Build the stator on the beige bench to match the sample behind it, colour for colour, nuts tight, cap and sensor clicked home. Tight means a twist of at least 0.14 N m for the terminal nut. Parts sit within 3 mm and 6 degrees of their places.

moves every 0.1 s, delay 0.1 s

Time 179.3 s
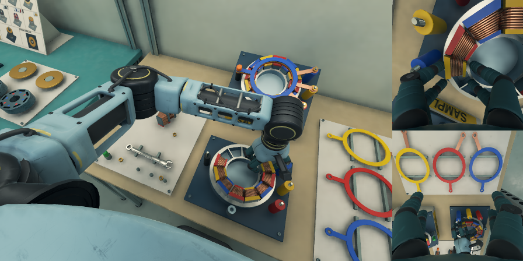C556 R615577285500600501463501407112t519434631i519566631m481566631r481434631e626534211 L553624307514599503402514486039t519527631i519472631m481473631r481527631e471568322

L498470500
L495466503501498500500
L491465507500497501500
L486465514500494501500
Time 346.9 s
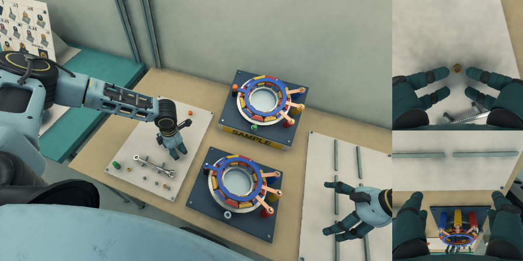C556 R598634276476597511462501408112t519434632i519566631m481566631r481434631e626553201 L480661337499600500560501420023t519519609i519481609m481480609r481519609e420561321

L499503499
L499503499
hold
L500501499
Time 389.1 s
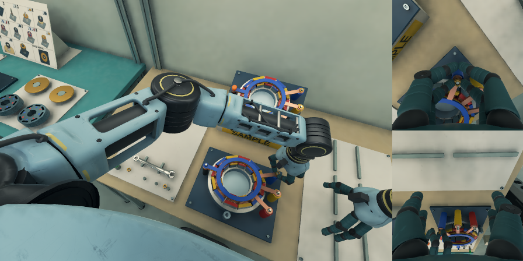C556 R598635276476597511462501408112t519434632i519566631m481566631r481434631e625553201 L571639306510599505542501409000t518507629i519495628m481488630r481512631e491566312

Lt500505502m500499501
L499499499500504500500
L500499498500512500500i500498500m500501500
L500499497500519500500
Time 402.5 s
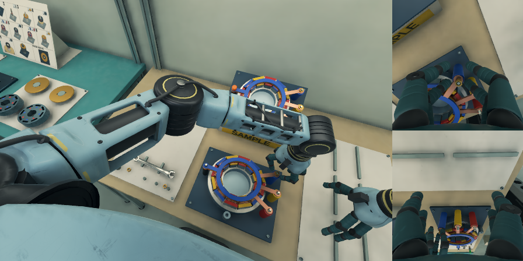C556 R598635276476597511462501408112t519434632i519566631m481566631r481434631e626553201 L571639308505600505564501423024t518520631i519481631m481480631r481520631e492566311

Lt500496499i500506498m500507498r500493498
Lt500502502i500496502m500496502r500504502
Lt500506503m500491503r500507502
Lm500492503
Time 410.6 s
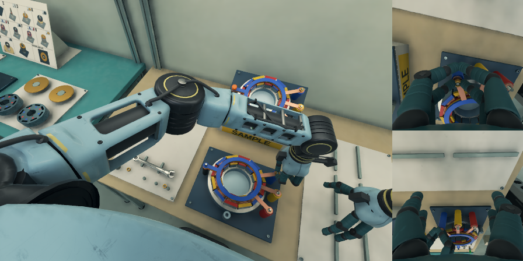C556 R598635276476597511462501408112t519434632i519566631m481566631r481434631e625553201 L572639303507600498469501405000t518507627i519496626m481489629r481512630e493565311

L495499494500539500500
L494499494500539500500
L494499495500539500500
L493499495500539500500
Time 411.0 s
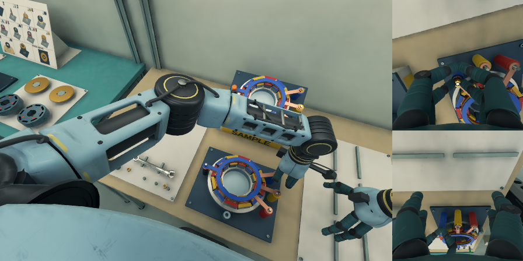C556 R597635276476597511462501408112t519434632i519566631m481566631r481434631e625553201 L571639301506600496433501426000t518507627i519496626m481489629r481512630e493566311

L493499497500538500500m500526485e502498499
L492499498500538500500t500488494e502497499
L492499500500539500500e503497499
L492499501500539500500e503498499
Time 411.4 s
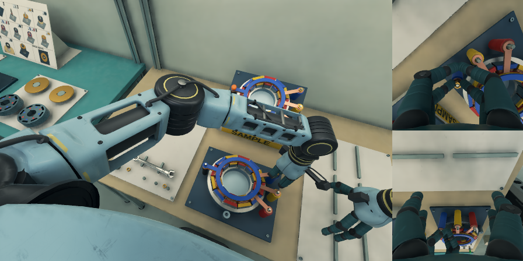C556 R597635276476597511462501408112t519434632i519566631m481566631r481434631e625553202 L570639299504600493409501459000t518507627i519496626m481490629r481510629e492565311

Re500499501 L491499503500539500500t500489494r500475485e502498499
L492499504501539500500i500516490m500523486r500476485
L492499504501539500500t500490495i500516491m500522487r500477486
L493499505501539500500i500515491
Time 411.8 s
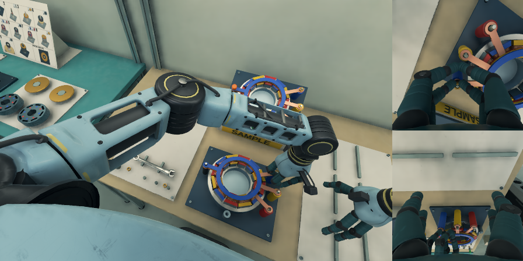C556 R598635276476597511462501408112t519434632i519566631m481566631r481434631e626553202 L568639299501600491400501500000t518507627i519496626m481490629r481510629e493565311

L493499505501538500500m500522488r500477487
L494499506501538500500
L495499507501539500500t500491495m500521488r500478487
L495499507501539500500i500515491
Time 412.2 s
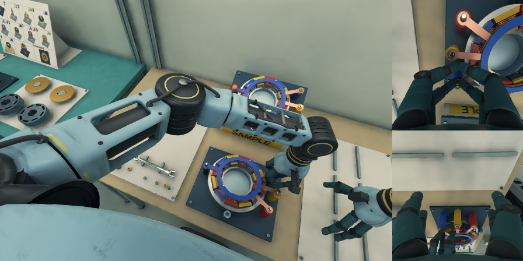C556 R598635276476597511462501408112t519434632i519566631m481566631r481434631e626553202 L566639299498600492407501536000t518507627i519496626m481490629r481510629e494565311

L496499507501539500500e503495499
L497499507500539500500t500490495m500522488r500477487e503494499
L498499508500539499500i500516491m500523487r500476486
L498499508500539499500t500489495
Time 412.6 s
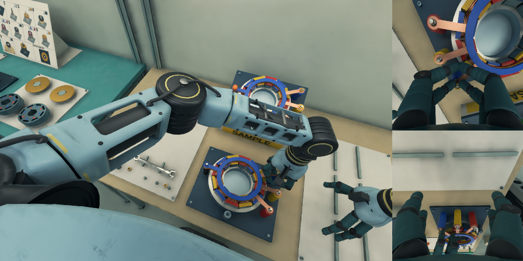C556 R598635276477597511462501408112t519434632i519566631m481566631r481434631e626553202 L564639300494600494433501575000t518507627i519496626m481490629r481510629e494564311

L499499508501539499500
R500500500 L500499507501539499500
L501498507501539499500t500490495i500515491m500522488r500477487
L502498507500539500500t500491496i500514492m500520489r500479488
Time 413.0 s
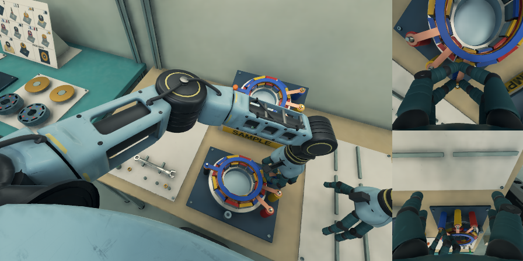C556 R598635276477597511462501408112t519434632i519566631m481566631r481434631e627552202 L563639302492600497470501595000t518507628i519496626m481490629r481510629e494563311

L503498507500539500500t500492496i500513493r500480489e503494498
L504498506500539500500i500512493m500519490
L504498506501539499500t500492496m500518490r500481489
L505498505500539499500t500493497i500511494m500518491r500481490
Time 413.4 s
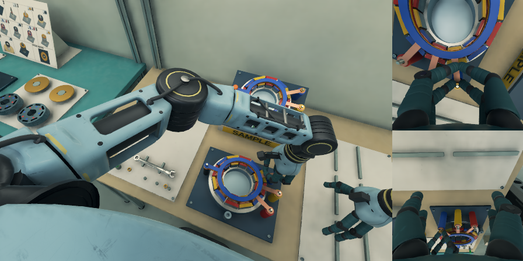C556 R598635276477597511462501408112t519434632i519566631m481566631r481434631e627552201 L563639304491600500511501599000t518507628i519496626m481490629r481510629e495562310

L505498504500539499500
L505498503500538499500m500518491r500482491
L506498502500539499500
L506498501500539499500m500517491
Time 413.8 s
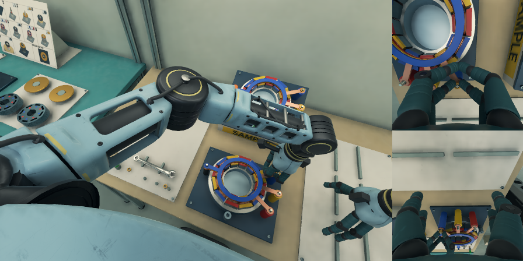C556 R598635276477597511462501408112t519434632i519566631m481566631r481434631e626552201 L563639306492600503550501586000t518507628i519496626m481489629r481510629e495562310

L506499500500539499500i500510495e502496499
L506499500500539499500t500493497r500482491e502496499
L506499499500537499500e502496499
L506499498500534499500r500482491
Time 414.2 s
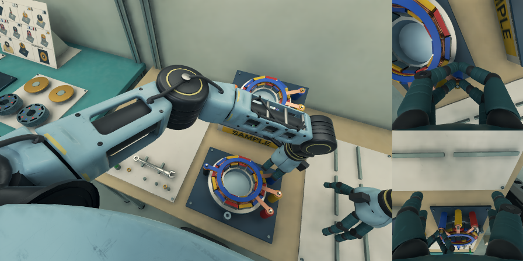C556 R598635275476597511462501408112t519434632i519566631m481566631r481434631e626552200 L564639308494600506581501558000t518507628i519496627m481490629r481510629e495561310

L505499497500529499500t500494497m500516492r500483491
L504498496500524499500i500510495
L503499496500518499500i500509495
L502499495500513499500
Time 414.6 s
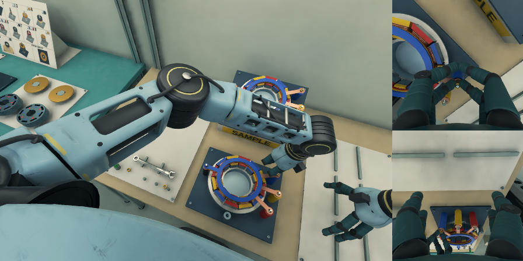C556 R598635275476597511462501408112t519434632i519566631m481566631r481434631e626552200 L566639309496600508595501531000t518507628i519496627m481490629r481510629e494560310

L501499495499508499500
Li500510495
hold
hold
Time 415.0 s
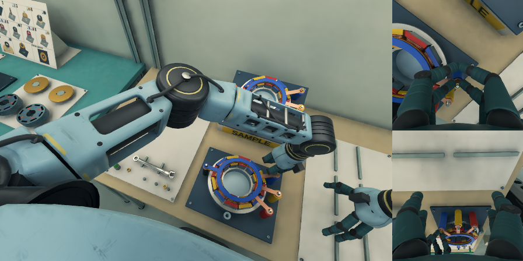C556 R598635275476597511462501408112t519434632i519566631m481566631r481434631e626552200 L566639309497600508597501522000t518507628i519496627m481490629r481510629e494560310

L499499495500500500500
hold
hold
Lt500499499i500503498m500509496r500490495
Lt500509502i500490502m500496500r500503499
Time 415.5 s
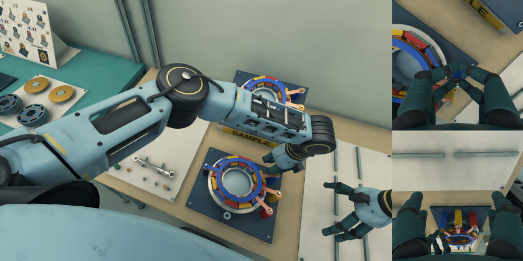C556 R598635275476597511462501408112t519434632i519566631m481566631r481434631e625552200 L566639309497600508598501522000t518508628i519496627m481490629r481511629e494560310

Lt500516503i500481504m500487502r500512501
L500499495t500515503i500481504m500486502r500513502
Lm500486502r500513502
Lm500489501r500506501
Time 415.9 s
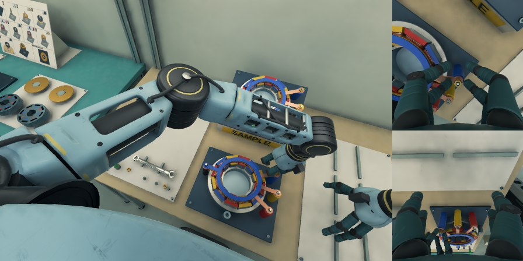C556 R598635276476597511462501408112t519434632i519566631m481566631r481434631e626552201 L566639309497600508598501522026t518522631i519480630m481480630r481521631e494560311

Lm500491501r500502500
Lr500499500
Lm500496501
hold
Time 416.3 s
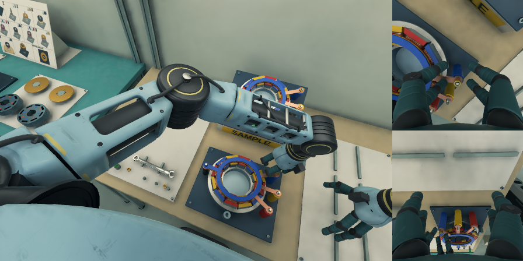C556 R598635276476597511462501408112t519434632i519566631m481566631r481434631e626552201 L566639309497600507598501522032t518524631i519476631m481473631r481524631e494560310

Lm500498501
Lm500499501
Lm500500501
hold
Lm500501501
hold
Lm500502501
L498500500500496499500
L497499499500490499500m500502500
L496499498501481499500m500503500
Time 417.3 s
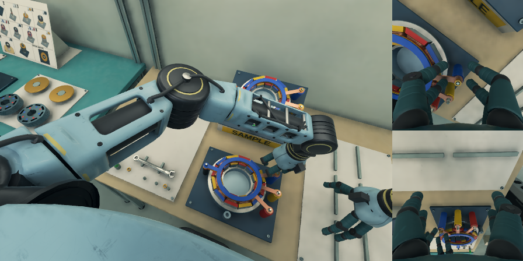C556 R598635276476597511462501408112t519434632i519566631m481566631r481434631e626552201 L566638309497600507597501525032t518524631i519476631m481474632r481524631e494560311

L495498497501472500500
L493498496501461500500e502499499
L492498494500451500500m500501499e502500499
L492499493500442500500m500500499e501501498
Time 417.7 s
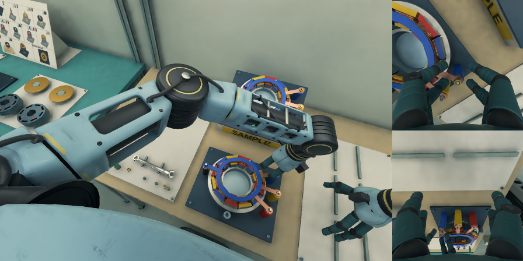C556 R598635276476597511462501408112t519434632i519566631m481566631r481434631e625552201 L565638308495600506581501558032t518524631i519476631m481476632r481524631e494560311

L492499491500435500500e501503498
L494500490500430500500e501504498
L495500490500428500500e500505498
L498500489500427500500e500506498
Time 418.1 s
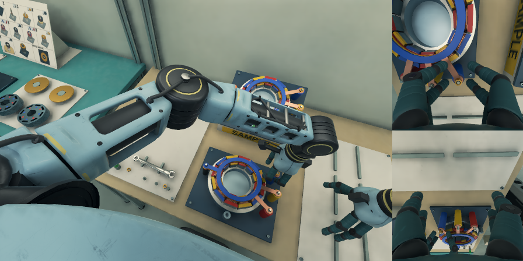C556 R598635276476597511462501408112t519434632i519566631m481566631r481434631e626552201 L563638305492600502532500595032t518524631i519476631m481476631r481524631e494561311

L499499489500427500500e500505498
L501500489500427500500e500506498
L503499490500427500500e500505499
L505499492500427500500e500505499
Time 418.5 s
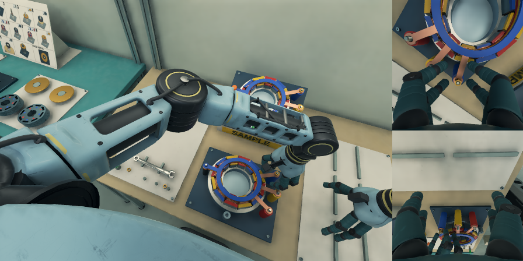C556 R598636276476597511462501408112t519434632i519566631m481566631r481434631e626553202 L564639301494600496447500585032t518524631i519476631m481476631r481524631e494563310

L507499493499427500500e500504500
L508499495500427500500
L509499496500427499500
L509499498500427499500
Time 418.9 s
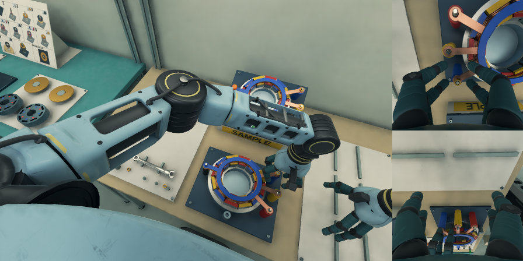C556 R598635276476597511462501408112t519434632i519566631m481566631r481434631e626552201 L567638300498600492403500523032t518524631i519476631m481476631r481524631e494564311

L509500500500427499500e499503500
L508500502500427500500e499501499
L507500504500427500500e500500499
L506499506500427499500e499500500
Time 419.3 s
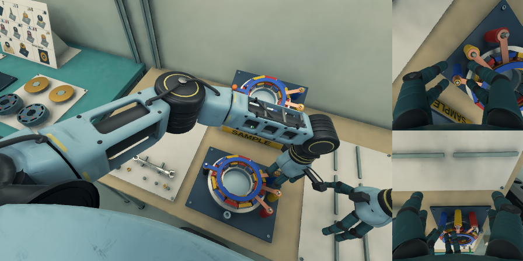C556 R598635276476597511462501408112t519434632i519566631m481566631r481434631e626552201 L570638300504600494415500447032t518524631i519476631m481476631r481524631e493564311

L505499508500428499500e499500501
L503499508500432499500
L501500509500437499500
L500500507500446500500
